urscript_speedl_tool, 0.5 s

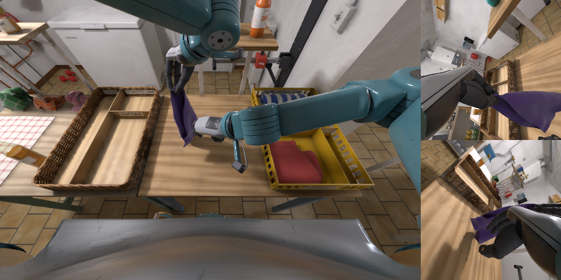R -5 383 260, 1 95 32, -91 -12 39, 40, tips 15 20 124, 21 74 126, 4 74 125. L -101 266 352, -32 94 -15, 61 9 -78, 0, tips 13 -39 125, 21 -51 126, 4 -50 127. Base. Head 0 57. Camera 582, 0 84 54, 100 0 0

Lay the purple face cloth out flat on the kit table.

speedl(in_tool([0.033, 0.063, -0.005, -0.12, -0.45, -0.28]), a=5) # right
rq_move(150) # right
set_thumb([0.000, 0.000, 0.000]) # right
set_index([0.000, 0.000, 0.000]) # right
set_middle([0.000, 0.000, 0.000]) # right
speedl(in_tool([0.000, 0.000, 0.000, 0.00, 0.00, 0.00]), a=5) # left
rq_move(255) # left
set_thumb([0.000, 0.000, 0.000]) # left
set_index([0.000, 0.000, 0.000]) # left
set_middle([0.000, 0.000, 0.000]) # left
set_base([0.000, 0.000, 0.000])
set_head([0.00, 0.00])
